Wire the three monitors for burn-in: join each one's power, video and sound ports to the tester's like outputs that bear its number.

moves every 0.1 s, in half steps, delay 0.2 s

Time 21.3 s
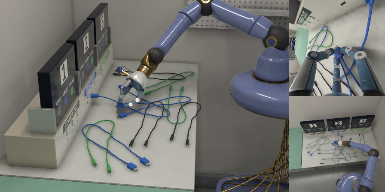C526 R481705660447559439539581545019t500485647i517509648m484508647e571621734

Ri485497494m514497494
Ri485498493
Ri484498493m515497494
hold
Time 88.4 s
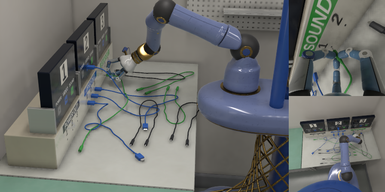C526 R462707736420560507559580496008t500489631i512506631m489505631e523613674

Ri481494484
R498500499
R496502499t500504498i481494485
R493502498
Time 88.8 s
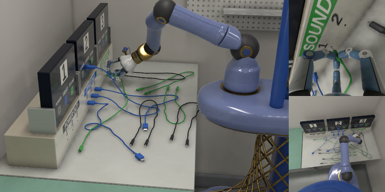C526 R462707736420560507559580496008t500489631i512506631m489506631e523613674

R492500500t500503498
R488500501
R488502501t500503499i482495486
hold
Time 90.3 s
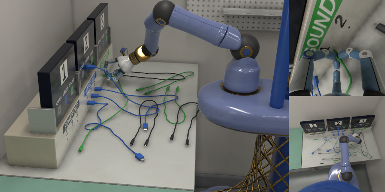C526 R459707737418556508556583496008t500490630i512506631m489506631e523615674

R484500500501500506500
R481500499
hold
R487500499
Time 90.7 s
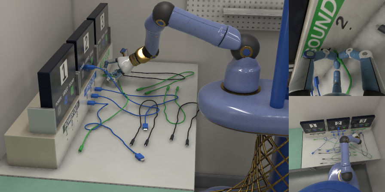C526 R457707737415553508553585496008t500491630i511507631m489507631e522617675

hold
hold
hold
R498500499
R504500499
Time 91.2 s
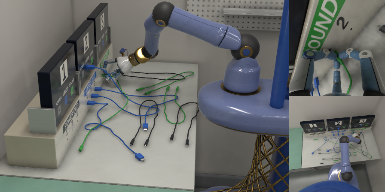C526 R457707737415553508553585496008t500491630i511507631m489507630e522617675

R504500499
Rm521493482
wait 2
Rt500502499i489496492m512496492
Rt500501500i499500500m501500500
Rt500499500i501500500m499501500
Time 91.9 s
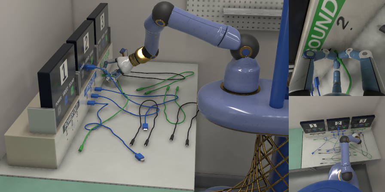C526 R457707737415552508552585496008t500490630i511507631m489506631e522616676

Rt500498500i501501500m499502500
Rt500497500i501502500m498502500
Rt500496500i502502500m498502500
Rt500490501i507505500m492505501
Ri507505500m494504501
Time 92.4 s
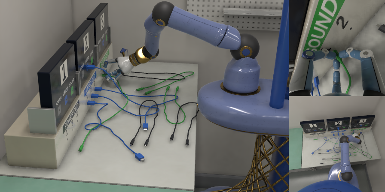C526 R457707737415552508552585496012t500489631i513507632m487507631e522616676

Rt500493502i505503501
Rt500495502
Rt500495502
Rt500494502
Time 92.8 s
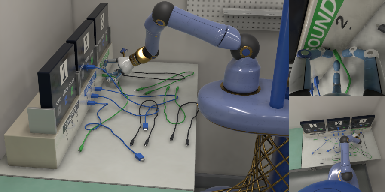C526 R458707737415552508552585496028t500480631i520512632m481511632e522616676

hold
Rt500494503
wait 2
R504486499t500499501i499499499
R514474499t500504499i494497497m505497498e506480490
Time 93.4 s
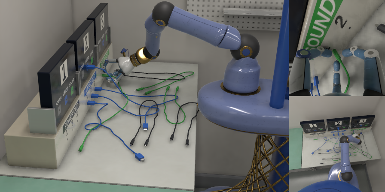C526 R458707737415552508552585496029t500478632i520512633m480511632e522616676

R532462496498500492500t500510495i488493493m511493493e515460484
R547458499496502484500t500514491i483490488m517490488e523448484
R555464515494506477500t500498502i502501503m498501503
R556478534494508468500
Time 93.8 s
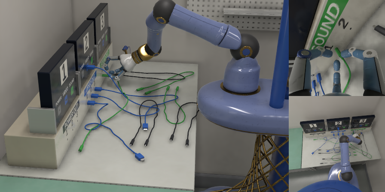C526 R462702736416554508554584496019t500482631i515509630m485509630e524612674

R545498555493510465500
R531514568493510465500
R524520570496510466500e491524529
R520520565497510470500e487532524
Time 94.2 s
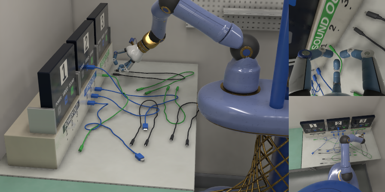C526 R473698742429570509569572489021t500480632i515509632m484509632e528603674

R514518550499508478500
R512514540501506485500
R507506521
hold
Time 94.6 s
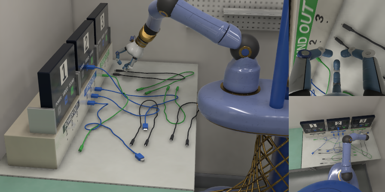C526 R478703756446583511581555482023t500480633i517510633m483510633e527609681

R500500500500500500500
hold
hold
R486510503
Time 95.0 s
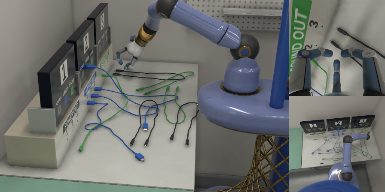C526 R479704759449585512583553481023t500480633i517510633m483510633e526611682

R471522507500498502500
R459534510500496502500
R459536510
R473538507
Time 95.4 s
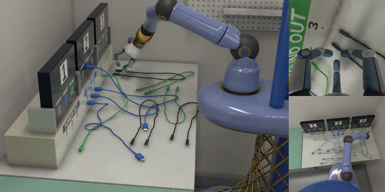C526 R473708760448585511583553483023t500480633i517510633m483510633e525615685

R484534502
R492526500e493524504
R496518501e494518501
R498512500
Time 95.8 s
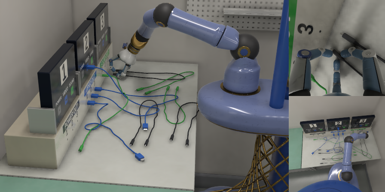C526 R469715761448585511583553483023t500480633i517510633m483509633e524621687

Ri501502501m499502501
Rm499503501
hold
Rt500504500i499501501m502502501
Rt500506500i497499501m504500501
Ri496499501
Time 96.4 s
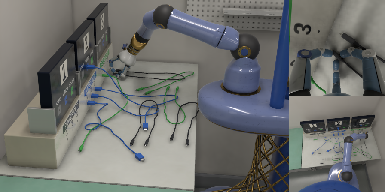C526 R469716761448585511583553483022t500480633i516508632m483508632e523622687

Rt500505500i496499501m504500501
Rt500499500i495499500m505499500
Ri496499500m505499500
Rt500503498i495499497m504499497
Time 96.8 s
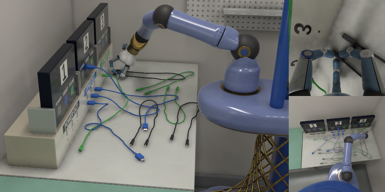C526 R469716761448584511583554483014t500485633i513506633m486506632e523622687

Ri496500497m503501498
Rm503501498
R500504498i496499498m504500498
R500496498t500503500i495499498m505499498
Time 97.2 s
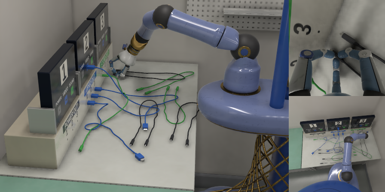C526 R469716761448584511583554483011t500485631i512505632m488505632e523622687

R500486498i494498497m506499497
R502476500t500502500i493497496m507498496
R502466501t500502499i492497495m508497495
R500464502i491497494m508497494
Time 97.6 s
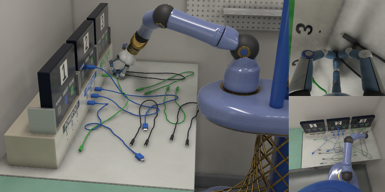C526 R469715761448584511583553483009t500488631i512505632m488505632e523621687

R500478500t500502499m509497494
R500492500t500502499i490496493m510497493
Rt500502499i489496492m511496492
Rt500503499i488496491
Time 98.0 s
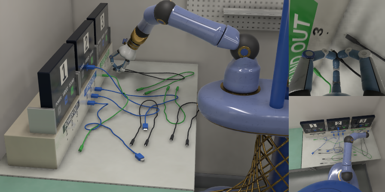C526 R469708761447584511583554483008t500489630i511505632m488505632e524617686

R501500498500498500500m512496491
R508500492500496500500i487495490m513496490
R518500483500492500500i486495489m514495489
R530500470498486500500t500503499i485495488m515495488e503484487
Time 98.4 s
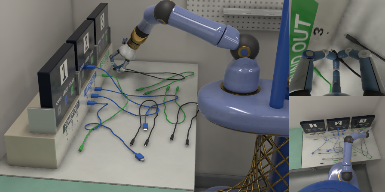C526 R469708761447584511583554483008t500490629i511505632m488505632e524617686

R539502457498482500500
R545502450500480500500t500504499i484494487m516494487
R550502444500476498500i483494486m517494486
R552502444500474498500i482494485
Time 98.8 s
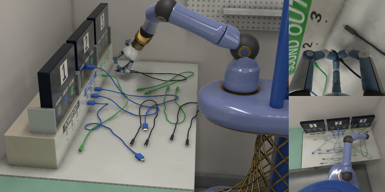C526 R475709755446584506584554491007t500490629i511505632m488505632e525614683

R551506448498476499500t500505498m518493485
R538520464498484499500m518494485e499500496
R524532480500490498500t500504499
R510532491
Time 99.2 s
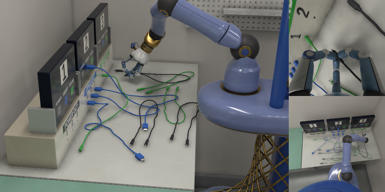C526 R485709743446584497584554505007t500490630i511505632m488505632e527607681

R503520497t500503499i483494486m518494486
R500510500
hold
Ri481494484m519494484
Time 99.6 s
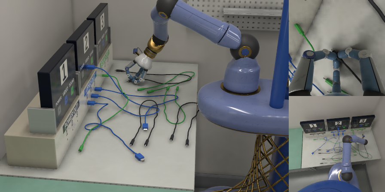C526 R489715740447585494584553509007t500491629i511505632m488505632e526610681

hold
Rt500502501i485494488m515494488
Rt500501500i494498496m506498496
Rt500499500i501500500m499500500
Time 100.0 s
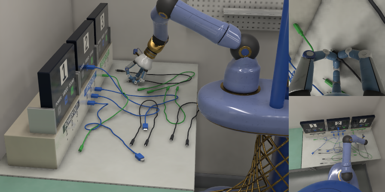C526 R488715740447585494584553509007t500491628i511505632m488505632e526610681

Rt500498500i501501500m499501500
Rt500497500i502501500m498501500
Rt500497500i502502500m498502500
Rt500497500i504502500m496503500
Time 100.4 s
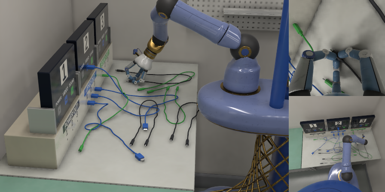C526 R488716740447585494584553509009t500490628i512505632m487506632e526611681

Ri503502500m497502500
hold
hold
Rm499501500
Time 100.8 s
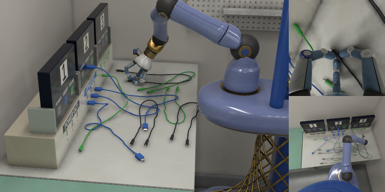C526 R488715740447585494584553509016t500486628i515507632m484508632e526610681

hold
hold
R502486500500492500500t500497502i502502500m498502501
R501468498500482498500t500496503i502503500m498503501
R502450500501474498500t500495503m499502500
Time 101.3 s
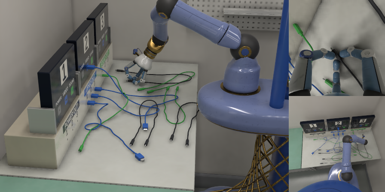C526 R488715740447585494584553509018t500486628i516508632m483508632e526610681

R505440497501468498500i500501500m501500500
R520448483500464498500t500498501e513478501
R535468467498462499500t500499501m501500500
R543490456498462499500
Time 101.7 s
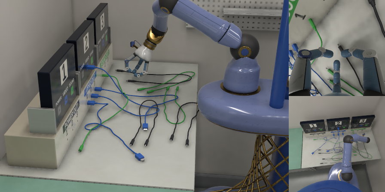C526 R490704739451586485581552527024t500481632i518510632m482510632e529606682

R549504455498462500500
R547510455499464502500
R541512457497468503500
R534510465496476501500
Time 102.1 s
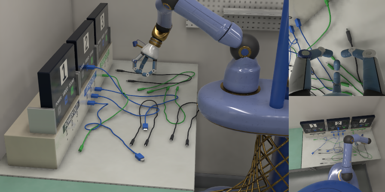C526 R500703729457585470569552550024t500480632i517510632m483510632e531601682

R526506473498486500500
R515504486
hold
hold
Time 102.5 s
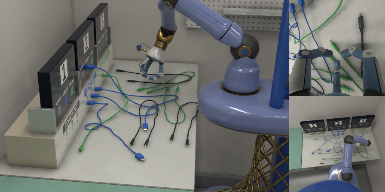C526 R506704723460584464563554557024t500480632i517510632m483510632e532600682

R500500500
R500500498
R496504493500508500500
R493510487500520500500e496500483
R489516482500528500500e494500475
